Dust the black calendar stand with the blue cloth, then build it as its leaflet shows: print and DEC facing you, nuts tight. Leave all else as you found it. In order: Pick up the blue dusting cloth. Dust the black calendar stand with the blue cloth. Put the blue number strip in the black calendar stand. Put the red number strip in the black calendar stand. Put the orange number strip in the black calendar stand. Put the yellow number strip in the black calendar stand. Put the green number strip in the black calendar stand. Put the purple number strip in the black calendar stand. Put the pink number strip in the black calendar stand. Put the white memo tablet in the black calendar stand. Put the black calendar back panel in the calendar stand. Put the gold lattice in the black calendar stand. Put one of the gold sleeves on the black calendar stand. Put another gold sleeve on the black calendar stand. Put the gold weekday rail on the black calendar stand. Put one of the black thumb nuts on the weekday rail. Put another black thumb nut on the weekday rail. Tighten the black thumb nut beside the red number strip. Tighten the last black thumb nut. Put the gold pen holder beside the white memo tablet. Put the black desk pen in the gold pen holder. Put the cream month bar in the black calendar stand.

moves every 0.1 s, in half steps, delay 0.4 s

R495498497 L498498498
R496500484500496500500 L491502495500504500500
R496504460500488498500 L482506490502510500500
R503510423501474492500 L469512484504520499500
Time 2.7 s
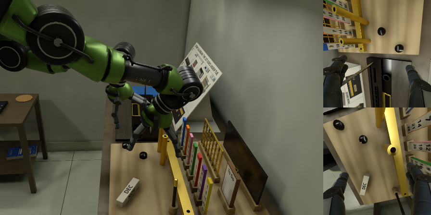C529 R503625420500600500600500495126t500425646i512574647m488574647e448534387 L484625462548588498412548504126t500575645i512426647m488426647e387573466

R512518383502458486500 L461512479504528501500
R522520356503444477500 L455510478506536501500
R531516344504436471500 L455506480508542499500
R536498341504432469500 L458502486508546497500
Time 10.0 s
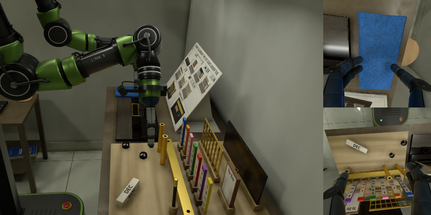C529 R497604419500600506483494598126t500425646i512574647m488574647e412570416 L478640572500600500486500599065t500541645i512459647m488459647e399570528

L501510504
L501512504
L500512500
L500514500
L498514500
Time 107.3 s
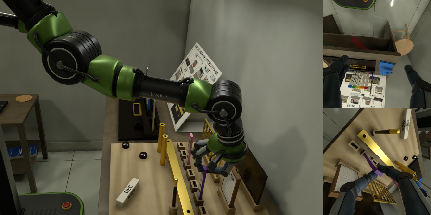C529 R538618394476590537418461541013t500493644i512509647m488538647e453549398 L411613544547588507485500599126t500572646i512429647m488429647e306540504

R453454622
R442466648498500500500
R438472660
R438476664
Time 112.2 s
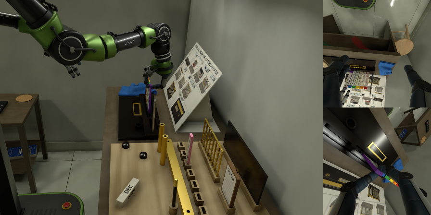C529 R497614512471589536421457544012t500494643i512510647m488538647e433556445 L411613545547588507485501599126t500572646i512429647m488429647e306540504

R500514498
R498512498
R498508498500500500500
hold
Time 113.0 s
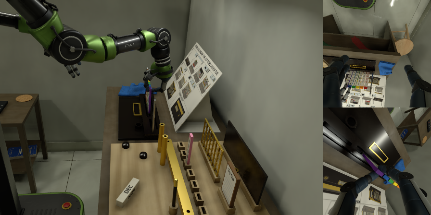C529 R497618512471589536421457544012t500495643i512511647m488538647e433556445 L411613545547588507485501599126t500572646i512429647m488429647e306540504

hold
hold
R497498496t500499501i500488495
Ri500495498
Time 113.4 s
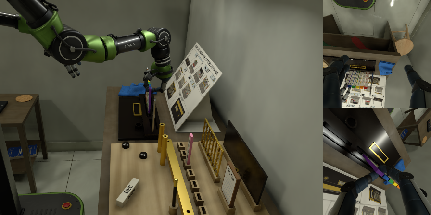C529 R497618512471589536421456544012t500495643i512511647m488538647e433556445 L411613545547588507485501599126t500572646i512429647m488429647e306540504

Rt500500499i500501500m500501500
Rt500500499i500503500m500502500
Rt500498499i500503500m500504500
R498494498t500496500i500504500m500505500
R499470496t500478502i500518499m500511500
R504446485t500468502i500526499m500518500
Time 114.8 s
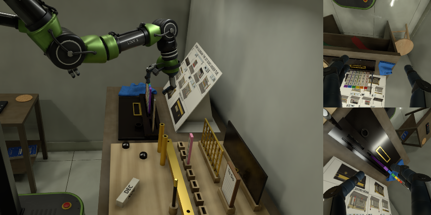C529 R504608498472590534421458544067t500462645i512538646m488554647e434558440 L411613545547588507485501599126t500572646i512429647m488429647e306540504

R564500336491498493500m500493500
R562510336491498493500m500493500
R560520336493498495500
R556524341493498495500
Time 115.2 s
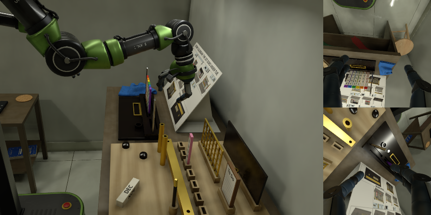C529 R516604473474591532420461545064t500461645i512538646m488546646e437559431 L411613545547588507485501599126t500572646i512429647m488429647e306540504

R548530366m500498500
R534534396495498497500
R520526439497500496500
R510514468
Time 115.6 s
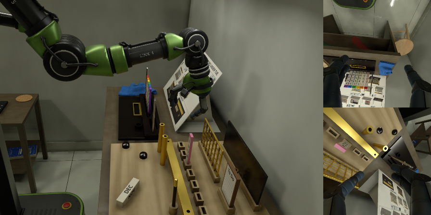C529 R527605448476593528418465546060t500461645i512538646m488539646e441558423 L411613544547588507485501599126t500572646i512429647m488429647e306540504

hold
hold
R498500500
hold
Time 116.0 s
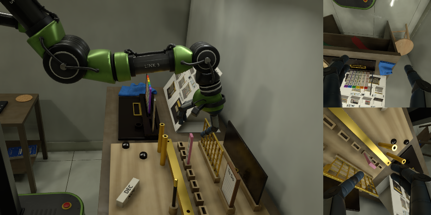C529 R532610432478594527417467546060t500461645i512538646m488538646e444557417 L411613544547588507485500599126t500572646i512429647m488429647e306540504

hold
hold
hold
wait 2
R496514503500498500500
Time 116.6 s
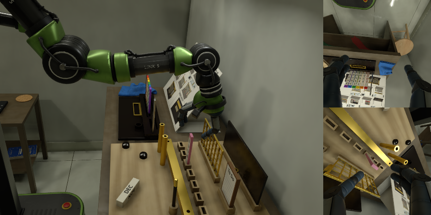C529 R533611431478594526417468546060t500461645i512538646m488538647e444557416 L411613544547588507485500599126t500572646i512429647m488429647e306540504

R497530505
R497542505
R498542502
R498530500
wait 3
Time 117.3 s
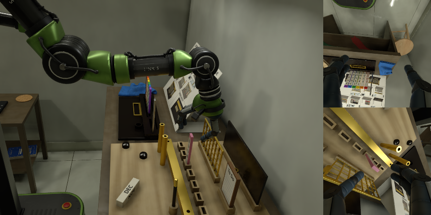C529 R532614432478594526417468545060t500461645i512538646m488538647e444557416 L411613544547588507485500599126t500572646i512429647m488429647e306540504

hold
hold
Rt500519500i500484500
Rt500519501i500485501
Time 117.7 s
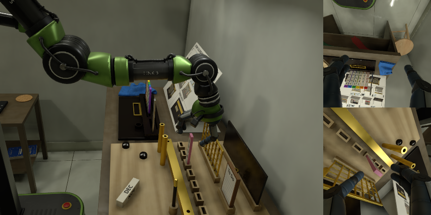C529 R533618432478594526417468545060t500461645i512538646m488538647e444557416 L411613544547588507485500599126t500572646i512429647m488429647e306540504

Rt500519501i500485501
Rt500519498i500485499
Rt500515498i500484498
Ri500484497
Ri500488498
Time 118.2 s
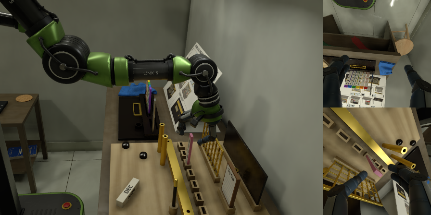C529 R532618432478594526417468545042t500474646i512529647m488538647e444557416 L411613544547588507485500599126t500572646i512429647m488429647e306540504

Rt500503499i500489497
Rt500505498i500485495
Rt500507498i500482493
Rt500510497i500481492
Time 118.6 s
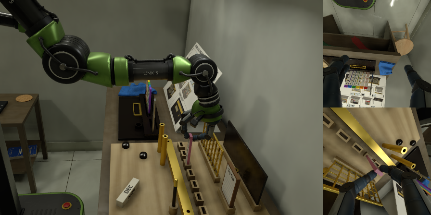C529 R532618432478594526417468545016t500492645i512512646m488538647e444557416 L411613544547588507485500599126t500572646i512429647m488429647e306540504

Rt500512496i500480490
Rt500514494i500479489
hold
R498494500
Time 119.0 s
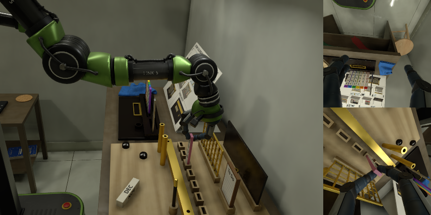C529 R533618432478594526417468545015t500491645i512508646m488538647e444557416 L411613544547588507485500599126t500572646i512429647m488429647e306540504

R498472500
R495448507
R483434539498500500500
R466436577498500502500
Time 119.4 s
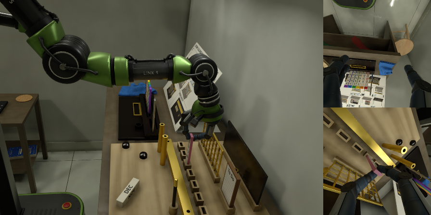C529 R533618432478594526417468545013t500492645i512508646m488538647e444557416 L411613544547588507485500599126t500572646i512429647m488429647e306540504

R452446618
R443454643499500504500
R437462658
R434466663
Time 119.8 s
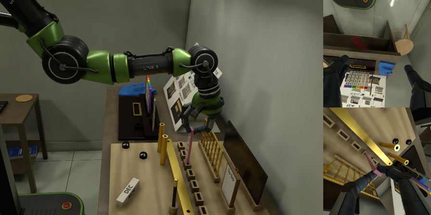C529 R531611434478594526417468546013t500492645i512508646m488538647e444557417 L411613544547588507485500599126t500572646i512429647m488429647e306540504

R430474661500502502500
R423484658
R419498655500502500500
R415512653
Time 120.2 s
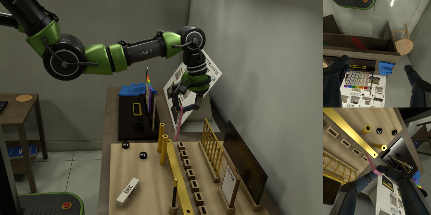C529 R523604456477594525417467546013t500492645i512508646m488538647e440558424 L411613545547588507485500599126t500572646i512429647m488429647e306540504

R414522649502500498500
R417528641504500497500
R433536610
R452542575
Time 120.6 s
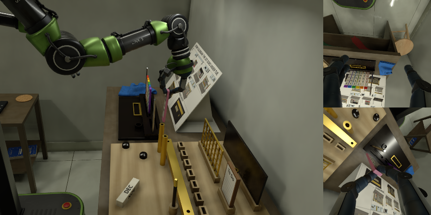C529 R512602481477594525418467547013t500492645i512508646m488538647e436559434 L411613545547588507485500599126t500572646i512429647m488429647e306540504

R473534540
hold
hold
hold
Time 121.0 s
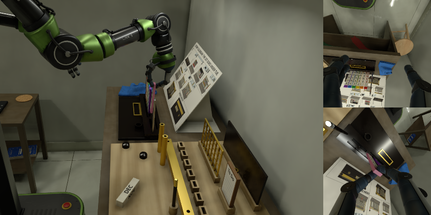C529 R500607502478594525418468547013t500492645i512508646m488538647e431559442 L411613545547588507485501599126t500572646i512429647m488429647e306540504

hold
hold
hold
hold
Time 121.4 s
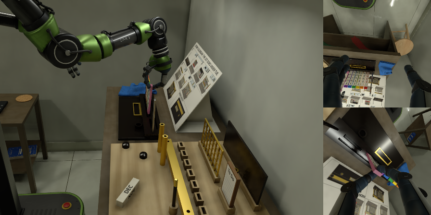C529 R497611506478594526418468547013t500492645i512508646m488538647e430559444 L411613545547588507485501599126t500572646i512429647m488429647e306540504

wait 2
R500498498500502498500
R498500498501504494500
R498502498501506492500
R498504498501508490500
R498506498499506492500
R498506498499504494500
R498506498
R498506498
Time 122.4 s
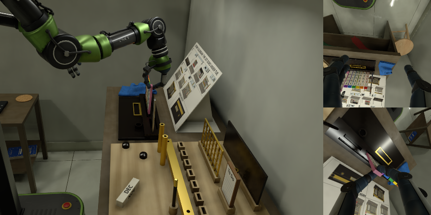C529 R498611506481595527418470548013t500492645i512508646m488538647e428559443 L411613545547588507485501599126t500572646i512429647m488429647e306540504

hold
R500504498
R500504498
R500506498
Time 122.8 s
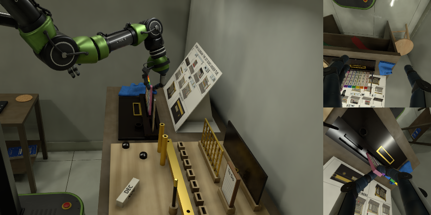C529 R498612506485595527418473550013t500492645i512508646m488538647e427560443 L411613545547588507485501599126t500572646i512429647m488429647e306540504

R498508498
R498510498
R498512498
R498512498
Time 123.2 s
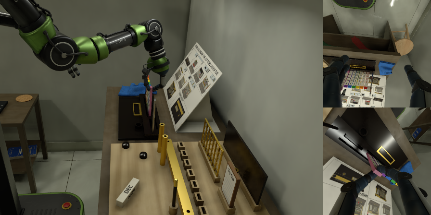C529 R498613506485595527418473550013t500492645i512508646m488538647e427560443 L411613545547588507485501599126t500572646i512429647m488429647e306540504

R498514498
R498514498
R498514498
R500512498
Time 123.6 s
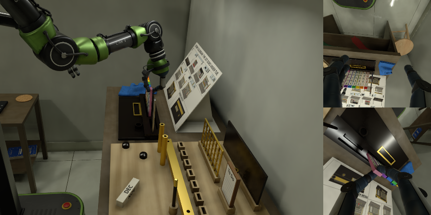C529 R498615506485595527418473550013t500492645i512508646m488538647e427560443 L411613545547588507485501599126t500572646i512429647m488429647e306540504

R500508498
hold
R498498498
hold
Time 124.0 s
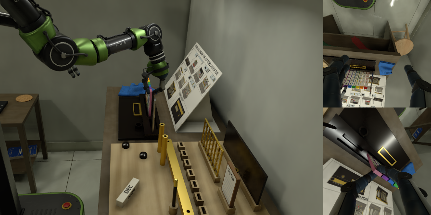C529 R497617506485595527418473550013t500492645i512508646m488538647e427560443 L411613545547588507485501599126t500572646i512429647m488429647e306540504

hold
hold
hold
hold
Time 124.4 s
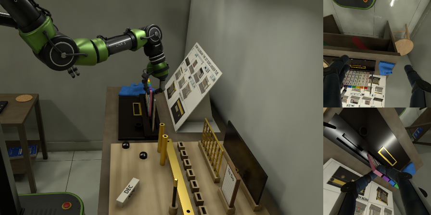C529 R498617506485595527418473550013t500493645i512508646m488538647e427560443 L411613545547588507485501599126t500572646i512429647m488429647e306540504

Rt500501499i500497498
Ri500499500
Rt500499500i500501500m500501500
Rt500499500i500501500m500503500
Rt500497500i500502500m500504500
R500494498t500496500i500503500m500505500
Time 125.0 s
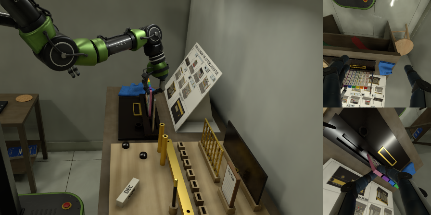C529 R497617506485595527418473550014t500492645i512508646m488538647e427560443 L411613545547588507485501599126t500572646i512429647m488429647e306540504

R500468498t500478499i500520499m500512500
R501436494500498500500t500471499i500527499m500519500
R505398479500492498500t500476500m500515500
R513372460500484498500i500513500m500507500
R519354437500478498500m500498499
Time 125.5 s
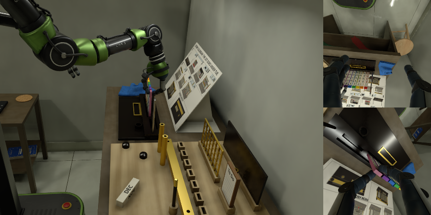C529 R498617506485595527418473550022t500488645i512512647m488542647e427560443 L411613545547588507485501599126t500572646i512429647m488429647e306540504

R523348422500472498500t500499500m500495500
R526346413499470496500m500494500
R526352413499470496500m500493500
R523372422500476498500m500493500
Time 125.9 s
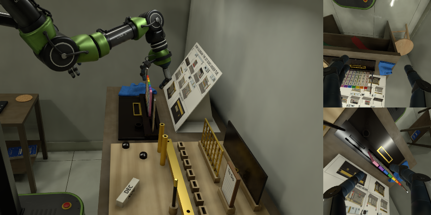C529 R499599501484595526415474545068t500461645i512537646m488557647e428560441 L411613545547588507485501599126t500572646i512429647m488429647e306540504

R517400435500482500500m500493500
R510436458500488500500m500493500
R505466477m500493500
Rm500492500
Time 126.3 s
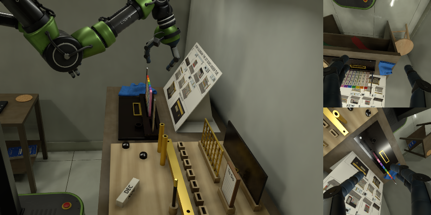C529 R503578490483596524409475533065t500461645i512537647m488550647e432559439 L411613545547588507485501599126t500572646i512429647m488429647e306540504

hold
hold
R498498498
hold
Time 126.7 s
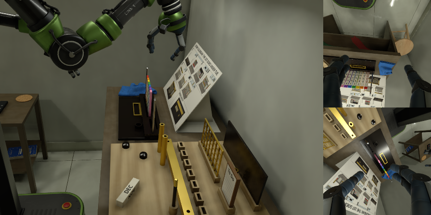C529 R505568483481596522407476527061t500461645i512537647m488542647e437557438 L411613545547588507485501599126t500572646i512429647m488429647e306540504

B501494500
B501484500
B502472500
B503462500
B504452500
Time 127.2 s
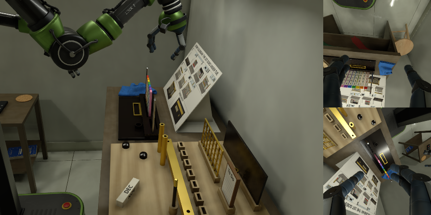C529 R505568483481596522407476527059t500461645i512537647m488538647e437557437 L411613545547588507485501599126t500572646i512429647m488429647e307540504

B505444500
B506437501
B506433501
B506432500
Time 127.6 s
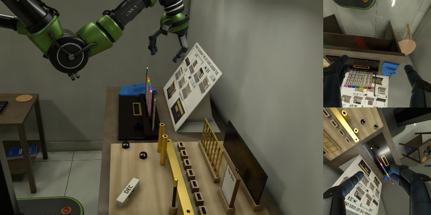C529 R508568471481596522407476527059t500461645i512537647m488538647e440557423 L413613533548588506485501599126t500572646i512429647m488429647e309540490

B506432500
B505434500
B505438500
B505444500
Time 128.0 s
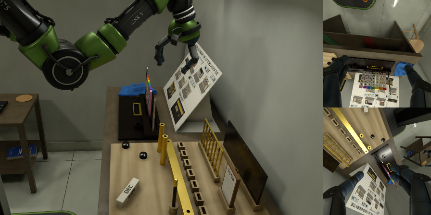C529 R514568445481596522407475526059t500461645i512537647m488538647e447557397 L420613507547588507485501599126t500572646i512429647m488429647e316540463

B504452501
B503462500
B502472500
B502484500
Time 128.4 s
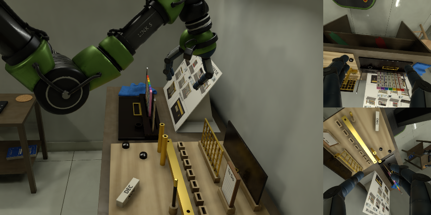C529 R520568418481596522407475526059t500461645i512537647m488538647e453557371 L426613480547588507485500599126t500572646i512429647m488429647e322540437

hold
hold
hold
hold
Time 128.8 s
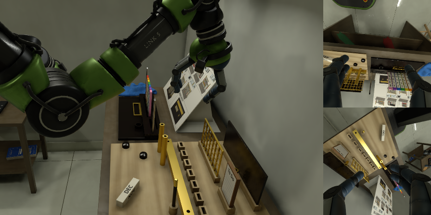C529 R524568404481596523407475526059t500461645i512537647m488538647e455557360 L429613466547588507485500599126t500572646i512429647m488429647e325540426

hold
hold
hold
R498504498e500506500 L498506498e500506500
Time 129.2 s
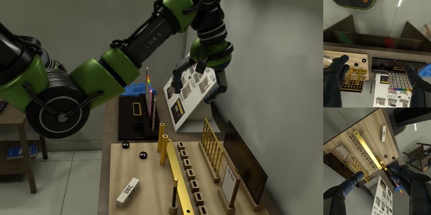C529 R524568405481596522407476526059t500461645i512537647m488538647e456557359 L429613466547588507485501599126t500572646i512429647m488429647e325540425

R498514500e500516500 L498516500e500516500
R496526503e500528500 L498528500e500528500
R498538500e500540500 L498538500e500540500
R498548498e500550500 L498548498e500548500
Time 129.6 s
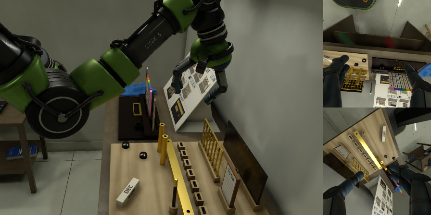C529 R524568404481596522407475526059t500461645i512537647m488538647e456557359 L430613465547588507485500599126t500572646i512429647m488429647e325540425

R497558496e498556498 L498558498e500556500
R498568498e495560497 L498568498e502560502
R498566498e496560499 L498566498e502560502
R498564500e498560498 L498564498e502560502
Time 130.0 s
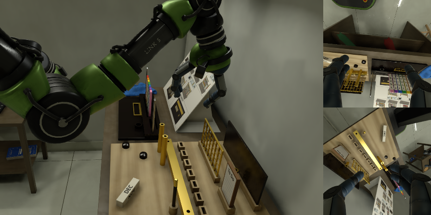C529 R524571404481596522407476526059t500461645i512537647m488538647e456560359 L429617466547588507485501599126t500572646i512429647m488429647e325543425

R498558498e500558500 L500558498e500560500
R498558498e500558500 L500558498e500560500
R498554498e500558500 L500554498e500558500
R498556498e500558500 L498556498e500558500
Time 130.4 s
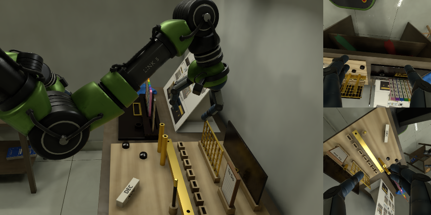C529 R524581404481596522407475526059t500461645i512537647m488538647e455569359 L429627466547588507485500599126t500572646i512429647m488429647e325552425

R498556498e500558500 L498558500e500558500
R498556498e500558500 L498558500e500558498
R498554498e500558500 L498554500e500558498
R498556498e500558500 L498556498e500558500
